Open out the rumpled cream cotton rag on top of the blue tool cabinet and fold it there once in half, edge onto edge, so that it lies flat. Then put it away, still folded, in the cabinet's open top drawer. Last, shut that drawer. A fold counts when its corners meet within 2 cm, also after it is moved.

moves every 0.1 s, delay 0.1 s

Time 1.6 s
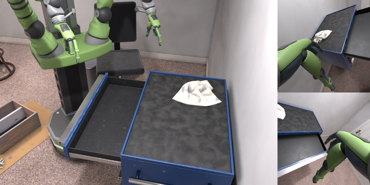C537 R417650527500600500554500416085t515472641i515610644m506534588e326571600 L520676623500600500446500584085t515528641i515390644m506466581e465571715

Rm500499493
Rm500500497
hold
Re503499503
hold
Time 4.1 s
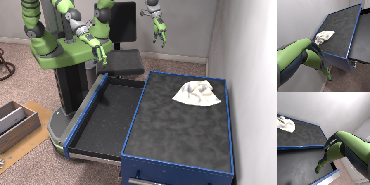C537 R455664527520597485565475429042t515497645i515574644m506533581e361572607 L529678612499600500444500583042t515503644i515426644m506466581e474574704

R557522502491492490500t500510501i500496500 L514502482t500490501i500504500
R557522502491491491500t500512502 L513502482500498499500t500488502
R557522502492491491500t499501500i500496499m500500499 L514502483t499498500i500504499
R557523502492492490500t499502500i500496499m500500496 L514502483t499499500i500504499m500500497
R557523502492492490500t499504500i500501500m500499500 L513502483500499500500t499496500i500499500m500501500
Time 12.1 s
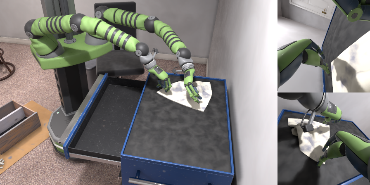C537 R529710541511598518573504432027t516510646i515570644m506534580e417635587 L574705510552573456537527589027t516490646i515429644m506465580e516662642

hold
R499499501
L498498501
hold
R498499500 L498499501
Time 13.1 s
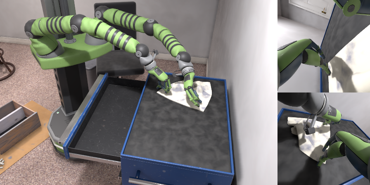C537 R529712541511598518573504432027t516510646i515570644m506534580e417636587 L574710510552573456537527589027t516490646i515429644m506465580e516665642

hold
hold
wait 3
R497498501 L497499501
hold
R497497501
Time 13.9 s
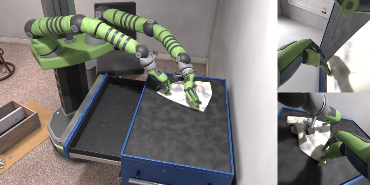C537 R529713541511598518573504432027t516510646i515570644m506534580e417635586 L574711510552573456537527589027t516490646i515429644m506465580e516665642

L498498502
hold
Lt499498500
Lt498498500
R498500501 L498499500
R498502501 Lt499499500
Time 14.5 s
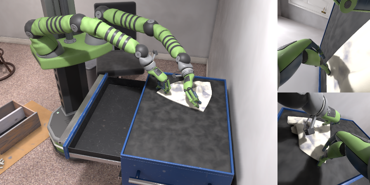C537 R529712542511598518573504432027t516510646i515570644m506534580e417635587 L574711510552573456537527589027t515489646i515429644m506465580e516665642

R499503501 L499500500
R499503501 L499500500
R499503501
hold
L499500500
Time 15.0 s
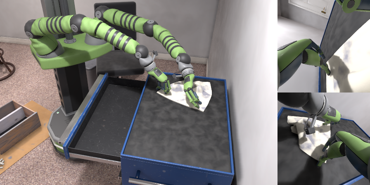C537 R529713542512598517573503432027t516510646i515569643m506534580e417636587 L574711510552573456537527589027t515489646i515429644m506465580e516666642

hold
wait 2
Ri499502501
Rt499503500i500499500 L498499501t499498500
Rt499505500i500496500 L496500502
Rt499505500 L495500503
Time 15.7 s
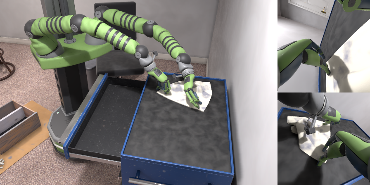C537 R529713542512598517573503432024t516512646i515568643m506534580e417636587 L574711510553573456537526589026t515489646i515429644m506465580e516666641

Rt499505500i500496500 L495501503
Rt499505500i500496500 L495502503t500499500
R497502502t499505500
Rt499505500i500497501 L496502503t501499500
Rt499505500i500497501 L499502507502498503500
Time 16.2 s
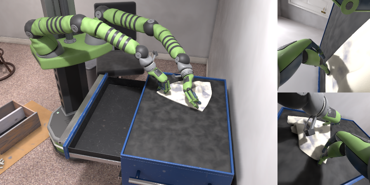C537 R529714542512598517573503432016t516518647i515563643m506535580e417636587 L573712510553573456537526589026t513488646i515429644m506465580e517665643

R498503501t499505500i500497501 L501502512503495506500t502500500
Rt499505500i500495500 L505502518505492509500
Rt499505500i500495500 L508503523507489511500
Rt499505500i500495500 L509504527508488513500t503503500
Rt499505500i500496501 L508504529509487514500
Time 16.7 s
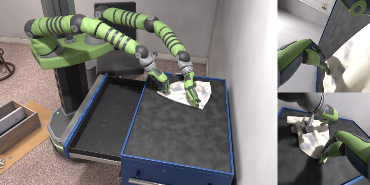C537 R529714542512598517573503432008t516522647i516557643m506535580e417636587 L575712517549580466526524594024t514486646i515429644m506465580e518657645

Ri499496500 L506505530509486514500t503504500
Rt499504499i499496500 L505506531509486513500t503505500
Rt499504500i499495500 L504506531509486513500t504506499
Rt499505499 L503506530510486513500t504507499
Rt499505499i500495500 L502506529510486513500
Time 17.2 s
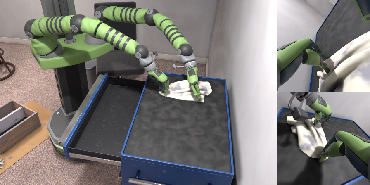C537 R529713542512598517573503432001t516526646i515550644m506535580e417636587 L577712531536593488500513599025t515487646i515429644m506465580e518648647

Ri500495500 L501505528510486512500t503506499
Rt499505499i500495500 L500505526508487510500
R497504502t499505500i500501500 L498504522507489509500
Rt499507500i501493497 L497503518506491507500
Rt500521498i503480490m501499497 L497502513504493505500
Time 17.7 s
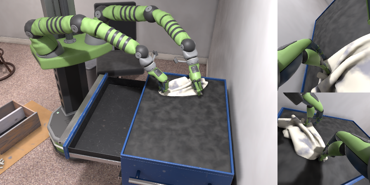C537 R529713542512598517573503432000t516530646i515548644m506535581e417636587 L577713542522597505481499598028t516490646i515429644m506466581e516644647

Rt501535495i505470483m501500496 L497502509
Rt502539493i506468481m500500496 L498501505501498501500t500502500
Rm500500496 Lt500501500
R498503501i506468481m500500496 Lt499500500
Rm500500496
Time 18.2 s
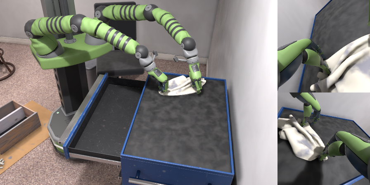C537 R529714542512598517573503432000t516531646i515547643m506536578e417636587 L577713544520598508478496597029t517492646i515429644m506466581e516643647

Rm500500496 Lt499498500
Li500503500
Rm500500496 Lt499495500i500505500
L499501501i500505500
Lt499495500i500505500
Rm501500496 Lt499495500i500505500
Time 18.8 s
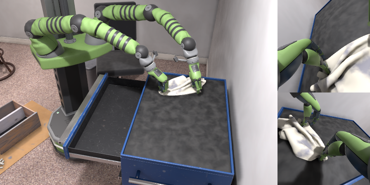C537 R529714542512598517573503432000t516530646i515547643m506536576e417636587 L577713545519598509478496597023t516489646i515435644m506466581e516642647

Lt499495500i500505500
L499502500t499495500i500505500
Rm500500496 Lt500495500i500505500
Lt500495500i500506500
Li500506500
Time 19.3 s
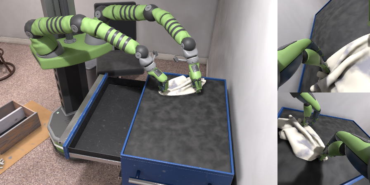C537 R529714542512598517573503432000t516530646i515547643m506536575e417636587 L577713544520598509478496597017t515486646i515442644m506465581e516643647

Lt500495500i500506499
Rm500500496 Li500506499
Lt500495500i500505500
Lt499500500i500504500
Rm501500496 Li500505500
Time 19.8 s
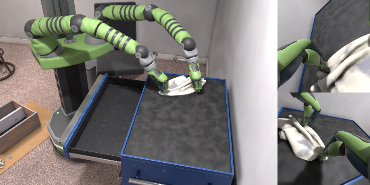C537 R529714542512598517573503432000t516530646i515547643m506536573e417636587 L577713544520598509478496597012t515485646i516450644m506465581e516643647

Li500505500
Li500505500
Rm500500496 Li500505500
Lt500493501i500506497m501501500
L499503502t501478501i503517491m501501497
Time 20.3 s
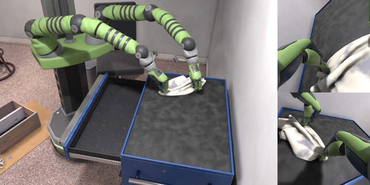C537 R529714542512598517573503432000t516530646i515546643m506536572e417636587 L577713544520598509478496597009t515486646i516458644m506465581e516643647

Lt502464499i505526483m501500496
Rm500500496 L499503501t502461498i505524484m500500496
L499502500t502462497m500500496
Lt502462497i505524484m500500496
Rm501501496 L498503500
Lm501500496
L498502500i505525483
Rm500500497
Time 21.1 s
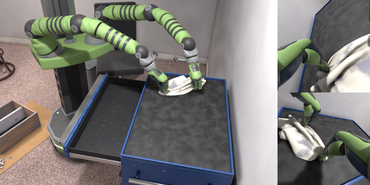C537 R529714542512598517573503432000t516530646i515547643m507536569e417636587 L576713544520598509478496597002t515480647i516463641m506463575e516642647

Lm500500496
L498503500
Rm500500497
Lm500500496
Lt502463497
L497502500m501500496
Lm501500496
hold
L498503500m500500496
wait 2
R498494503500499500500 L498494502499501501500m500500497
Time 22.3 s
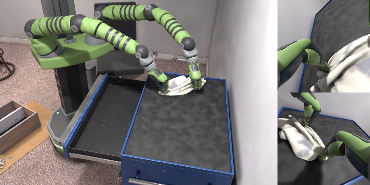C537 R529714542512598517573503432000t516530646i515546643m506536569e417636587 L576713544520598509478496597002t515480647i516463641m506462571e516642647

R498482506500498501500 L499483505
R498464511499496501500 L501465508499502502500
R498448515498494501500 L501449510499503502500m501500497
R497439518497493501500 L502439512500503502500
R497437520497493501500 L502438514500504502500
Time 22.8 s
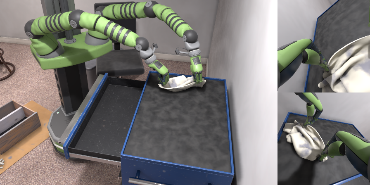C537 R529699546509598516577503437000t516531646i515547643m506536569e415627589 L577698547517598507481496598002t515479647i516463641m507462571e516636650

R497438522498493501500 L503437516499503502500m500501497
R498439526498492501500 L502439518498504502500
R498441530497491501500 L503441522497504502500
R499442535495489501500 L503443524497504501500
R500445540494487501500 L504446528496505501500
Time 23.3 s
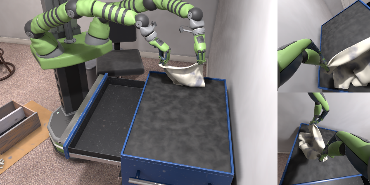C537 R529672557506599512585502447000t516531646i515547643m506536569e412616595 L579672555515599503487499599002t515479647i516463641m506462570e515626656

R500448544494484501500 L503449529496506501500e504487521
R500454546493483501500 L503454532496506502500
R500457547493483500500 L503458532496506502500
R500465544494485500500 L502465530496506502500
R499471538495488500500 L502471526497505501500
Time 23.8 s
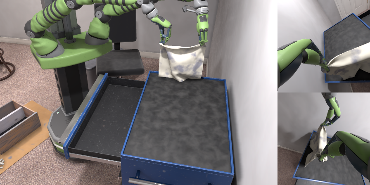C537 R529651578503600502596498471000t517531646i515547643m506536569e410607603 L581651569512599495497505600002t515479647i516463641m506462570e517619667

R500480529496491500500 L501480519
R499486521497493499500 L500486514499502500500
R499492512 L498492508
Rt501538493 L498495504
hold
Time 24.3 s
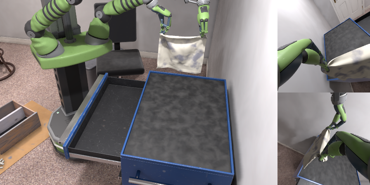C537 R530646585504600499598496479000t517531646i515547644m506537569e409604607 L582647574512599493499507600002t515479647i516463641m506462570e517617672

hold
hold
R497499501 L498499501
hold
hold
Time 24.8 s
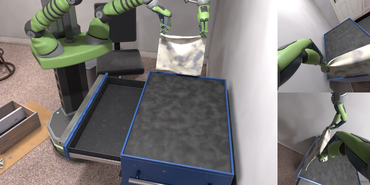C537 R530647585504600499598496479000t517531646i515547644m506536569e409604607 L582647574512599494499507600002t515479647i516463641m506462570e517617671

hold
hold
hold
hold
hold
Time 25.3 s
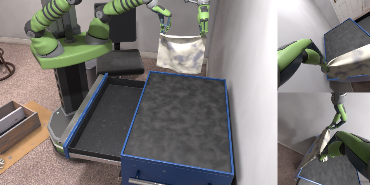C537 R530647585504600499598496479000t517531646i515547644m506536569e409604607 L582647574512599494499507600002t515479647i516463641m506462570e517617671

hold
hold
hold
hold
hold
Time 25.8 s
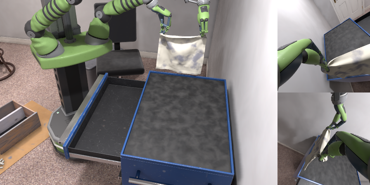C537 R530647585504600499598496479000t517531646i515547644m506536569e409604607 L582647574512599494499507600002t515479647i516463641m506462570e517617671

hold
R498499499 L498499499
R497503493500500501500 L497503494
R495509485 L495509486
R492517473500500502500 L492517474499500500500
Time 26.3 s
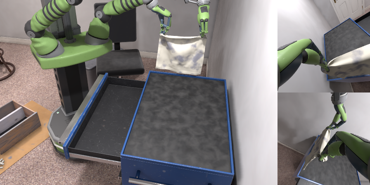C537 R530648583503600499598497478000t517531646i515547644m506536569e410605606 L582648572512599494499507600002t515479647i516463641m506462570e517618670

R490522463501500503500 L489523463498500499500
R489528457501500503500 L488528458497499498500
R489532455 L488532456497499498500
R489535457500499502500 L489535458497499498500
R489537458500500502500 L489537459497499498500
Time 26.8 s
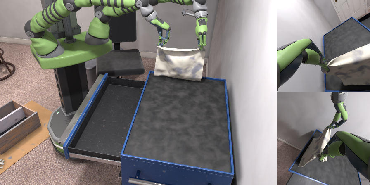C537 R525662563498600500598502479000t517531646i515547644m506536569e409611596 L577663552514599490498510599002t515479647i516463641m506462570e517625660

R489540460500500502500 L490540462497499497500
R490542462 L489542463497499497500
R490543464 L489543464496499497500
R490544465 L489543465496499497500
R490545464500500500500 L490544466495499497500e499531478
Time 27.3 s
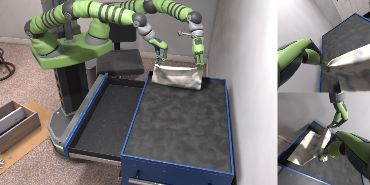C537 R522679548497600500598503479000t517531646i515547644m506536569e409619586 L574680537517598486497514599002t515479647i516463641m506462570e516634650

R490544464 L489543465495498496500
R490543463499500499500 L489542464494498495500
R489540462498500497500 L489540463493497494500
R488538461498501496500 L488537463491497494500
R488536462497501496500 L488534463490497493500
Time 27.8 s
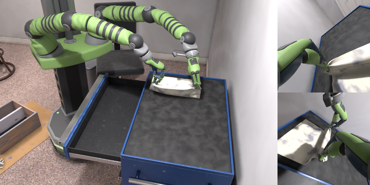C537 R518700530500600499598500478000t517531646i515547644m506536568e408630576 L570700518525594477495525597002t515479647i516463641m506462570e513645641

R490531466497501496500 L489530468490497493500
R491524471497501496500 L490524472491497493500
R493518479498501497500 L493517480493497494500
R494512485498501498500 L494511485494498496500
L496505493
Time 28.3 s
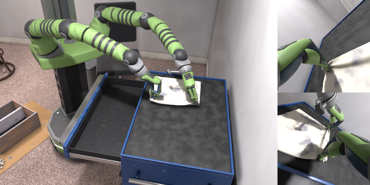C537 R516710519504600496597495477000t517531646i515547644m506537568e406637570 L568709508534589468493536593002t515479647i516462641m506462570e509651635

R497502497
hold
hold
R498499501500500499500
hold
hold
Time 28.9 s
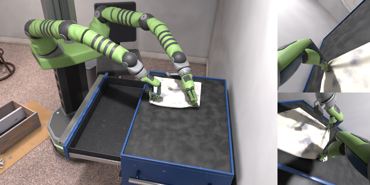C537 R515711518504600495597495477000t517531646i515547644m506537568e406637570 L567710507534588467493537593002t515479648i516462641m506462570e509652634

hold
Rt501537493i506469481
R498498501t500524497i504481488m500499501 Lt502475499i503513491m500502500
Rt499498501i501505497m500497505 Lt501496500i500487500m500504506
Rt498481500i500522500m500497510 L498498500t501509499i499475502m500502506
Rt498477499i500525501m500499506 Lt500513498i498469502m501505508
Rt498481499i500520502m500500503 Li499475502m500503506
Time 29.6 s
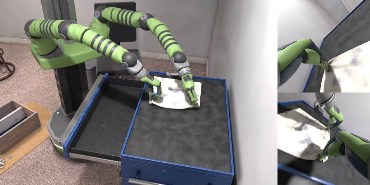C537 R515710518505600495597494477018t516517647i515566643m506533576e405637570 L567710507534588467493537593018t516486647i515439643m506466575e509652634

Rt499492500i501506501m500500503 Li500489501m500502505
Rt499497500 Lm500500503
Ri500499500m501500503 Lt498501500i500501500m500500503
Rm501500503 Li500501500
R498498500 L498498502
Lt499500500m501500503
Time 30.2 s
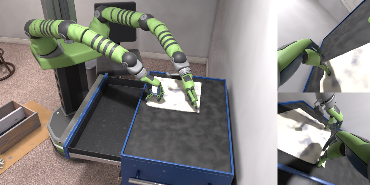C537 R515710518505600495597494477027t517510646i515572644m507533578e405637570 L567710507534588467493537593028t516490646i515428644m506467579e509652634

L498497502
R499498501 L498497501
R499496501 L498495501
R499489501 L498489501
R498480502 L498480502
